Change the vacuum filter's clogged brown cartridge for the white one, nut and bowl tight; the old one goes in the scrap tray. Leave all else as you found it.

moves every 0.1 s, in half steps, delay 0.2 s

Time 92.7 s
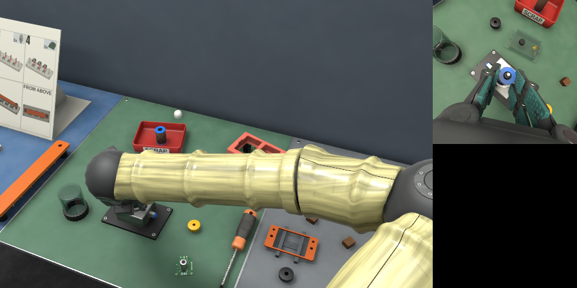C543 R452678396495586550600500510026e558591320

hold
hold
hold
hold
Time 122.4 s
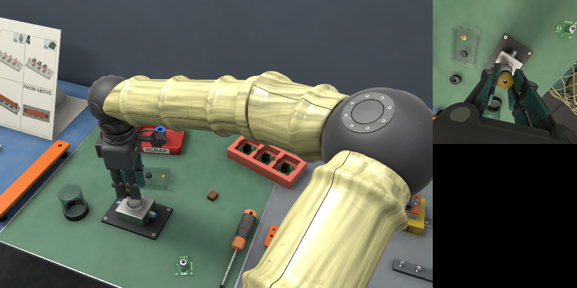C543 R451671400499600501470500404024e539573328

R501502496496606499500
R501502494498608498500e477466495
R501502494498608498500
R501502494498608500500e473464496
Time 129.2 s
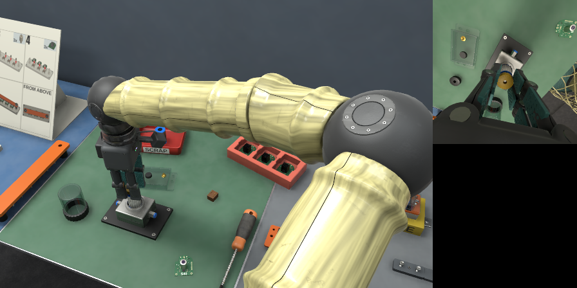C543 R451671400499600501469500405024e539572328

R501500494496606501500e479468497
R501500494498608498500e477468497
R499500494498608498500
R499500494498606500500e471462496
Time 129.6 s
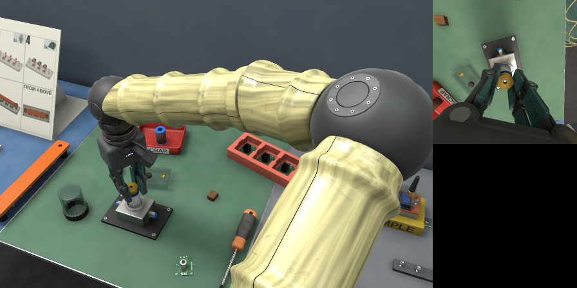C543 R452671400499600500410500456024e534565327

R499500494498600500500
R499500494498578500500e475472498
R499500494498560500500
R499500494498552500500
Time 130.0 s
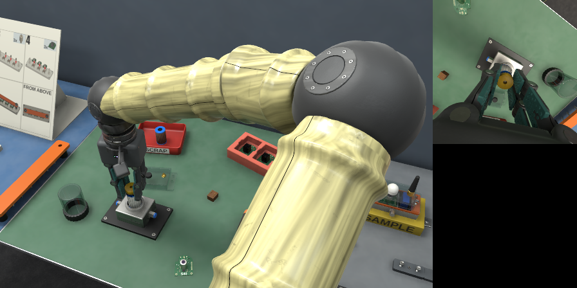C543 R452671400500600501404499529024e528557326

R499500496498550500500e482484499
R499500496498550500500
R499500496498550500500
R497500496498550500500e480482499
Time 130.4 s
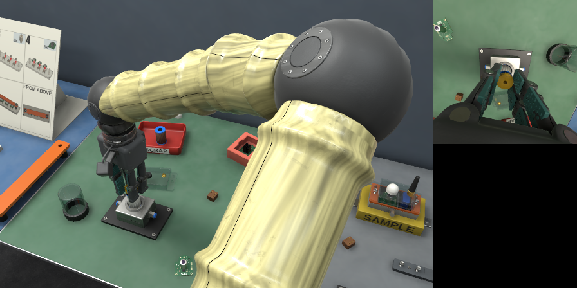C543 R452671400500600500423499564024e524553326

R497500496498550500500
R500500500500498500500
hold
hold
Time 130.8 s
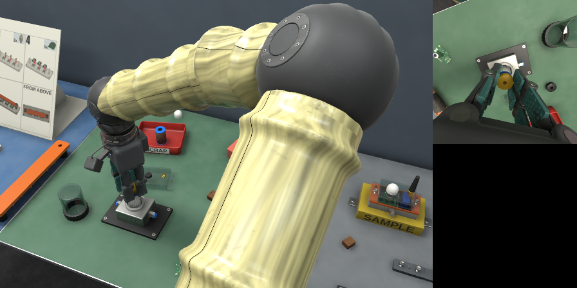C543 R452671399500600500446500584024e521550325

hold
hold
R500500500500514500500e498498498
R500500500500530500500
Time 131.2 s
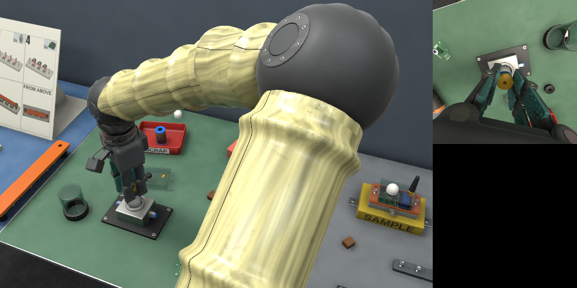C543 R452671399500600500438500579024e522551325

R500500500500532500500
R500500500500530500500
R500500500500530500500e490488497
R500500500500528500500
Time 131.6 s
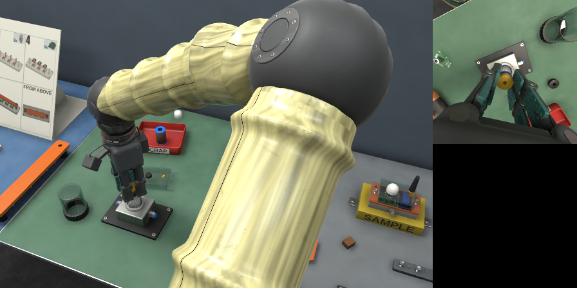C543 R452671400500600500452500588024e519549325

hold
hold
R500500500500504500500
hold
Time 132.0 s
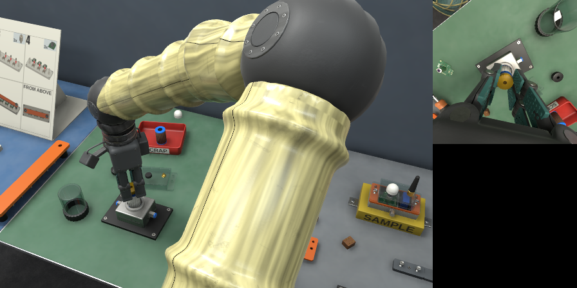C543 R452671399500600500463500593024e518548325

R500500500500504500524
hold
hold
hold
R498490498500494500500
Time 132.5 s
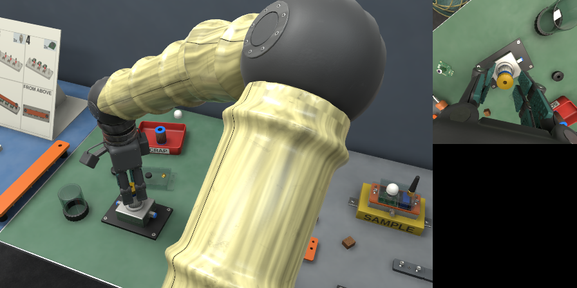C543 R452671400500600500464500593048e518547325

R498472498500484500500
R496462501502474500500e517498489
R488464502502464500500e515504494
R478474501500452498508e509512505
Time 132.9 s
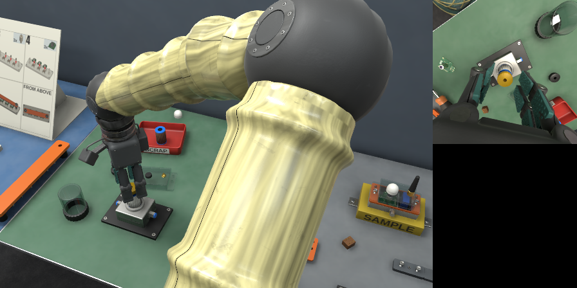C543 R451666399500600500454499589048e520547323

R462482504500440498500e502518514
R446490506500426500516e494526525
R436498507500412500500e487534534
R428504508500406500510e481540539
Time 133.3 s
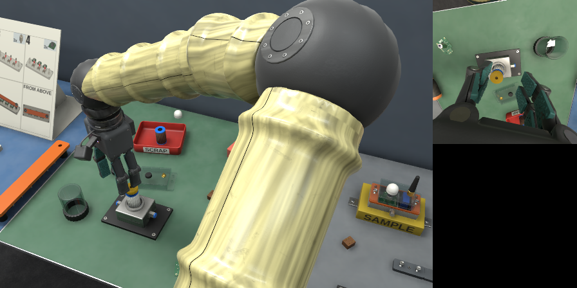C543 R444662400500600500420500559065e520550326

R424506507500404500500e477542540
R426506507500402500512e476544540
R428508506500402500500e473544538
R436518505500406500505e475546538
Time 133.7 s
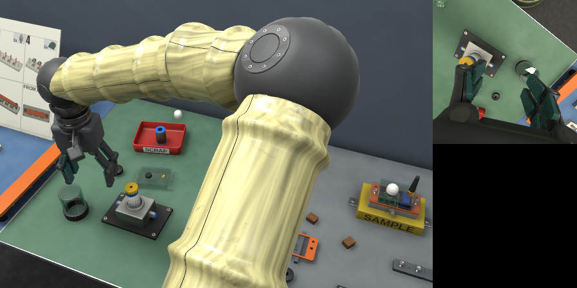C543 R428663402500600500400500490085e515559334

R450528505500410500500e483548533
R464536503500420502500e488546528
R480542501500432502500e497540521
R490538501502448502500e502536516
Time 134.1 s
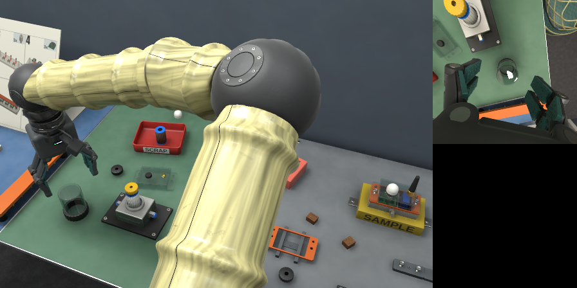C543 R417669403500600500428500430089e511570342

R496532501502464500500e504530512
R500522498500478500500
R500508500500490500500
hold
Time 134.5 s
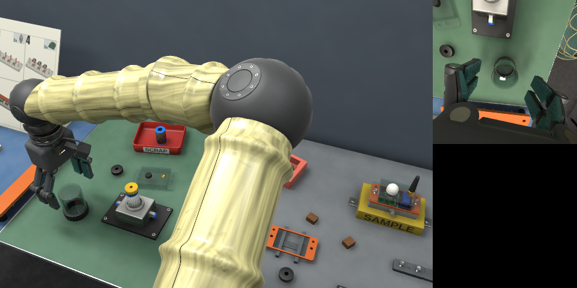C543 R415675403500600500453500412089e511576345

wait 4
R500500498
hold
hold
R500500500
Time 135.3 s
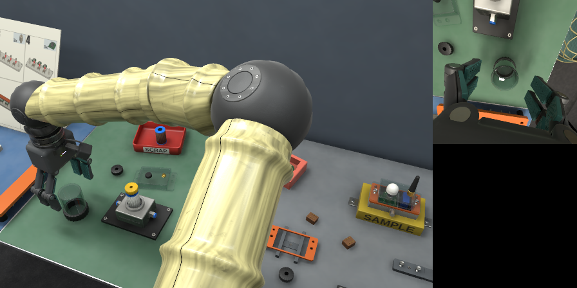C543 R415676403500600500454500411089e511576345

hold
R500504500500500500493
R500522500
R500540498500500500489
R500544498
R500536500e499520508
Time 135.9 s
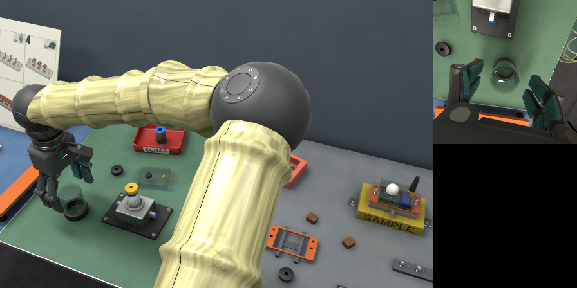C543 R416680403500600500454500411076e510578346

R500520500
hold
hold
R498498498500500500460
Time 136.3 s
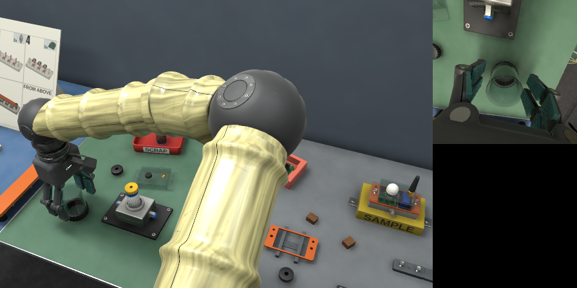C543 R416686403500600500453500411076e510581347

R498500500500500500460
R500500500500500500460
R500500500500500500460
R500500500500500500490
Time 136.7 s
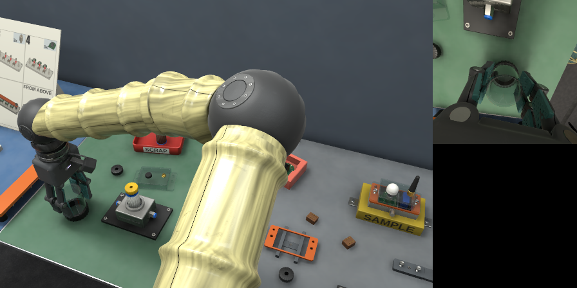C543 R416685403500600500453500411047e510580347

R498500500500500500490
R498500500500500500490
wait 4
R500480498500484500500
R500456498500464500500
R500430500500446500500e518486487
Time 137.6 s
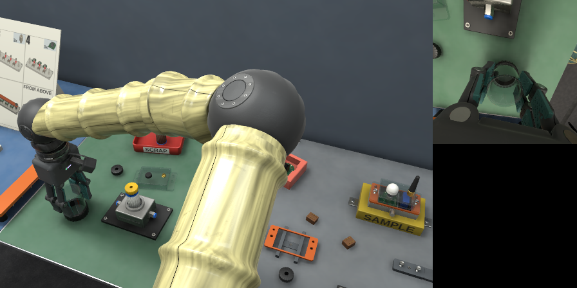C543 R415685403500600500455500411047e510580347

R500416500500434500500e522488487
R502408502500426500500e520482485
R504406499500422500500e518482485
R512420498500426500500e522488485
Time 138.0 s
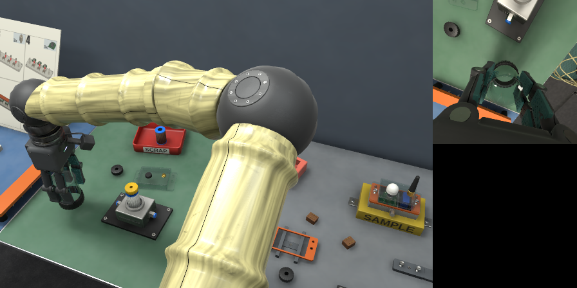C543 R415670403500600500497500400047e514576344

R524440497500432500500e528496486
R540462496500438500500e538504484
R556480494500440500500e550512481
R574492491500432500500e565520472
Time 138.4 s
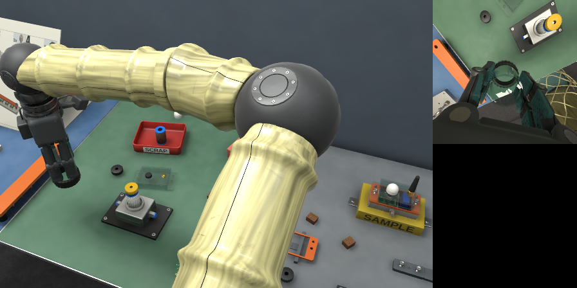C543 R419654403500600500549501413047e521575340

R592498491500424498500e578526464
R600500490500420498500e581530460
R596502490500422500500e577530458
R576510493500430500500e560528467
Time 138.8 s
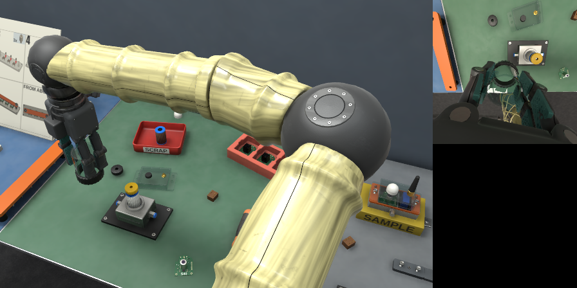C543 R437652401500600500587500450047e537580333

R549520493500442498500e538524480
R524532497500450498500e520528495
R508540499500456498500
R502548500500456500500
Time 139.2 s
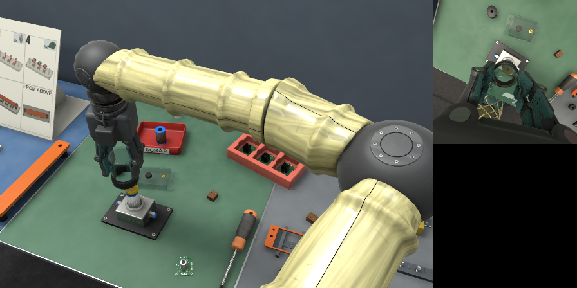C543 R451655399500600500600500498047e547587328

R498554500500454500500
R498548500500458500500e501528508
R498536500500468500500e503526506
R500518498500482500500e504516501
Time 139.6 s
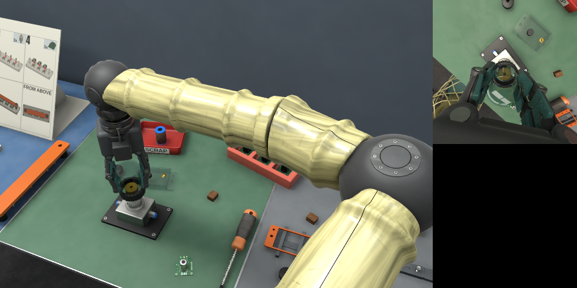C543 R452666399500600500595500531047e548592330

hold
hold
hold
hold
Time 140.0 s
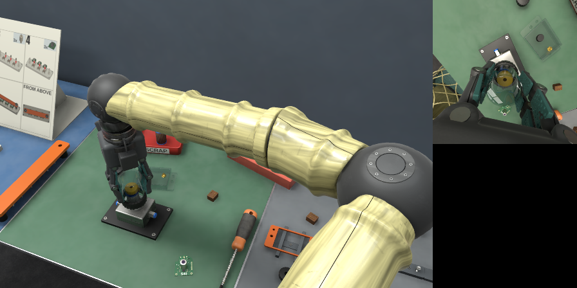C543 R452669399500600500591500542047e548594330

hold
R498502502
R498506502
R498508502
R500506500
R500506500
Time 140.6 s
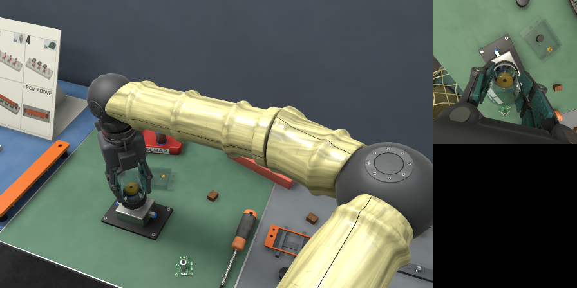C543 R452670400500600500591500542047e547595330

R500506500
R498508500
R498508500
R500506500
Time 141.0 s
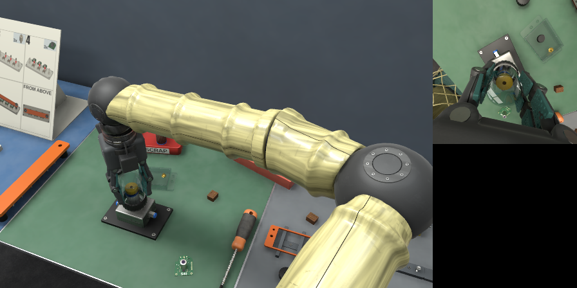C543 R452672400500600500591500542047e547595331

R500506500
R500508500
R500510500
R500500500
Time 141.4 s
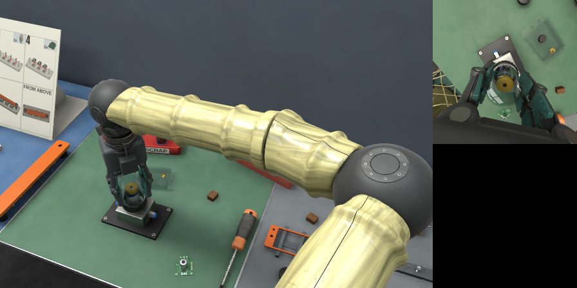C543 R451673400500600500591500542047e547596331

hold
hold
hold
hold
hold
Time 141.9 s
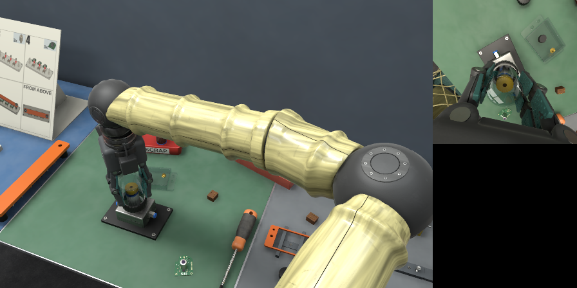C543 R451673400500600500591500542047e547595331

R500502500502542500500
R502504500502584500500e500490498
R502504500500600500500
R502506500500600500500e496486499
R502506500500600500500e498490498
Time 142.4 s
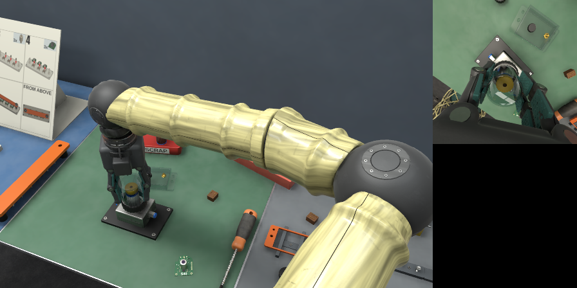C543 R451673400500600501600500493047e547593330

R502508500500602500500
R502508498500602500500e496486499
R502508498500600500500e498490498
R502508498500602500500e496486499
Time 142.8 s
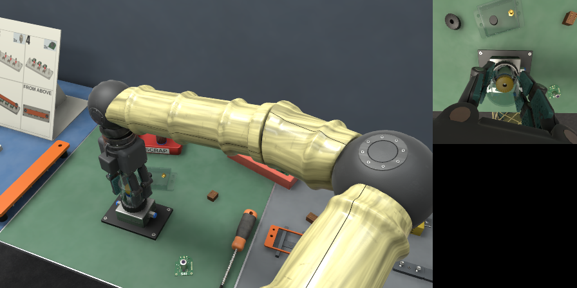C543 R451673400500600501568500426047e546589330

R502508498500600500500e494484499
R502508498498600500500e494484499
R502508498498600500500e494482499
R502506498500602500500e492480499
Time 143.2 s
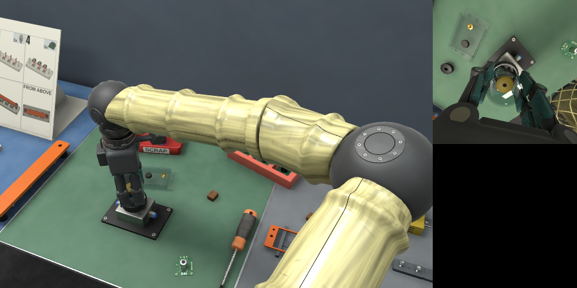C543 R452673400500600501498501400047e544586330

R502506498498602500500
R502506498498604500500e490480499
R502506498498606500500
R502506500498606500500e488478500
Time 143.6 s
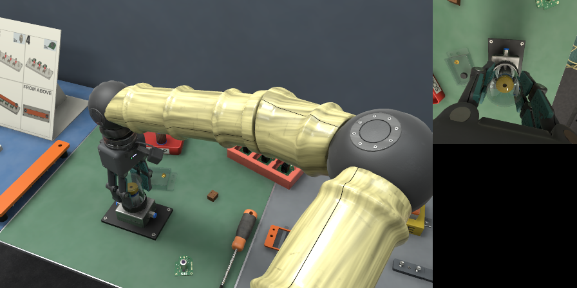C543 R452673400500600501428501430047e542581329

R502504500498606500500
R502504500498606500500e488476498
R502502500498606500500
R502500500498606502500e485472496
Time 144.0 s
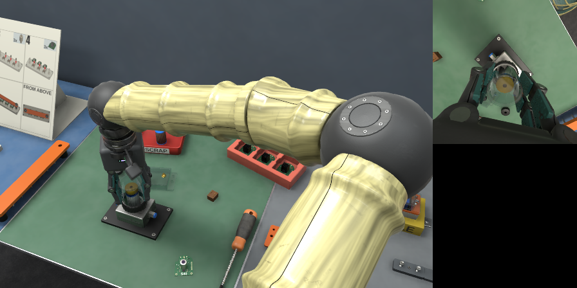C543 R452673400500600501400500503047e539575329

R502500500500606500500e485472496
R502498500500606500500
R502496500500606500500e479462493
R502496500500606500500e479464493
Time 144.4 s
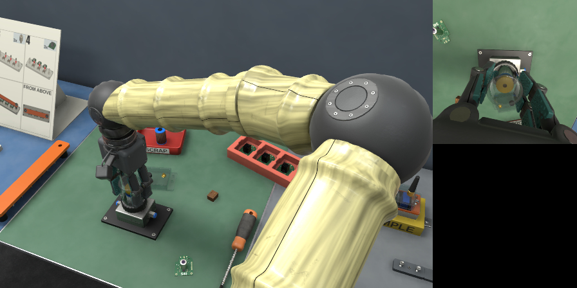C543 R452674400500600500432500573047e535568328

R502494500500606500500e475462494
R502492500500610500500e471456492
R502492500500596498500e469458492
R502492500500556498500e481474495
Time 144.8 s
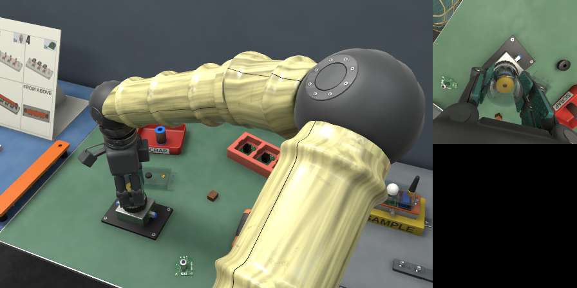C543 R452674400499600500507500600047e530560327

hold
hold
R500498498500500500500
hold
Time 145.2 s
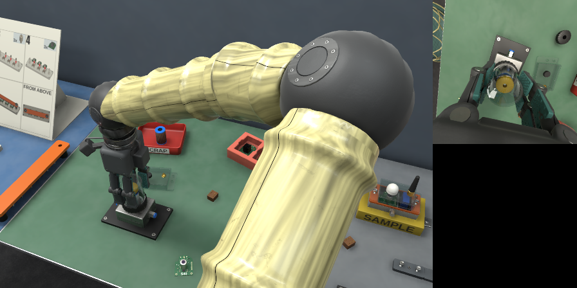C543 R452674399499600501531500595047e527557327

hold
hold
hold
R500498500500500500500
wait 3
R500496498500458498513e512514502
R502494498500416498500
R502494498500400500500e533536501
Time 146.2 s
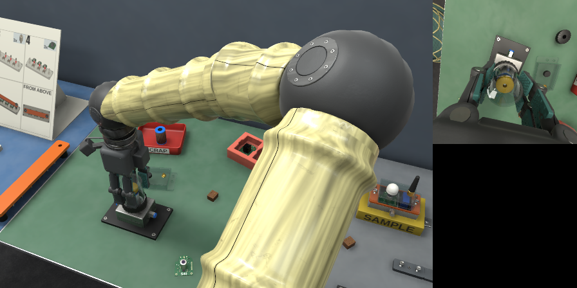C543 R452674399500600500520500598050e528559327

R500498500500396500500e533542503
R498502500500394500500e527538504
R498502500500394500500e523536505
R498500500502394500500e523536505
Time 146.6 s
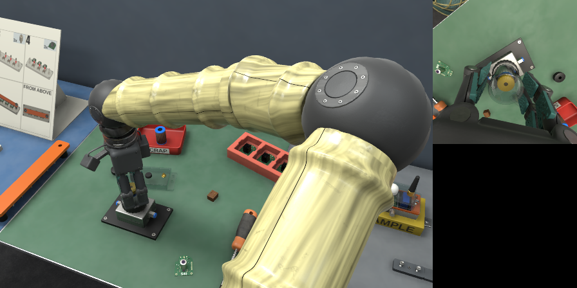C543 R452673399500600500445500583060e535566328

R500500498502394498500e521532503
R500500500500394498500
R498502500500394500500e515532504
R498500500500396500500e519534503
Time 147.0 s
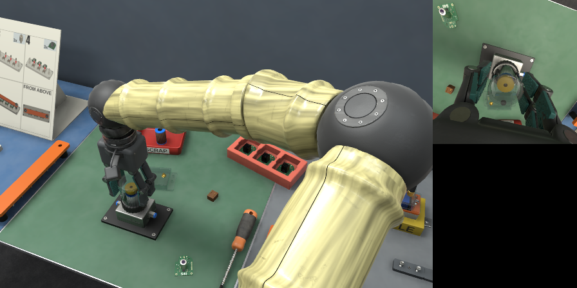C543 R452673399500600500402500518060e539573328

R502502498500396500500
R500500500500398500500e512526502
R498500498500398500500
R500500500502400500500e508524503
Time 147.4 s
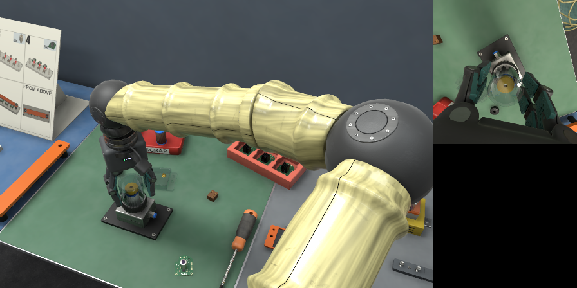C543 R452673399500600500418500443060e542580329

R500500500502400500500e510526503
R500502500500400498500e510526503
R498500500500400498500
R498502500500400500500e508520501
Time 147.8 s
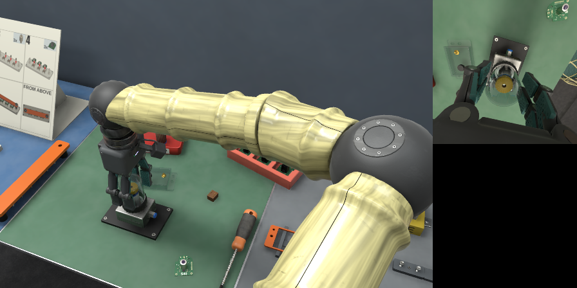C543 R452673399500600500481500402060e544585330

R498500500500398500500
R500502500500398500500e508522501
R498500498500398500500
R500500498502398500500e508520501
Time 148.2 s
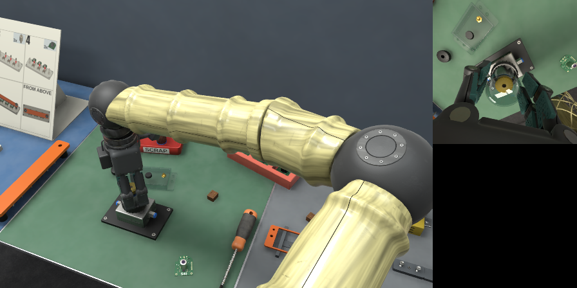C543 R452673400500600500554500416060e546589330

R500498500502400500500
R500502500500400500500e506520501
R500502500500408500460
R500502500500476500460e502506500
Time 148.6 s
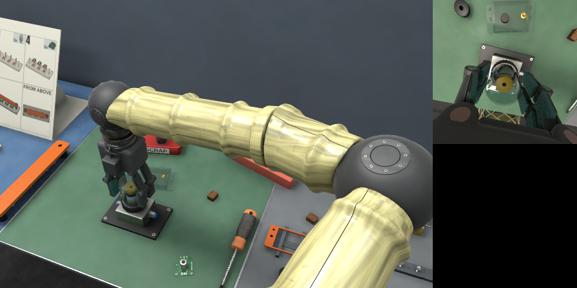C543 R452673399500600500597500478060e547593330

R498498500500554500460
R500500500500592500460e494488501
R500500500500600500490
R502500500498602500490e496486499
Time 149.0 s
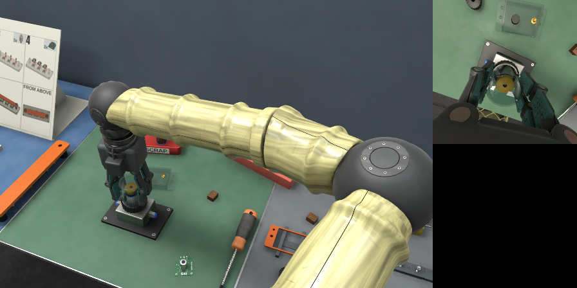C543 R451674400500600501591500459048e547592330

R502502500500604500490
R502502500500604500500e496484499
R502502498500604500500
R502502498500606500500e494482499
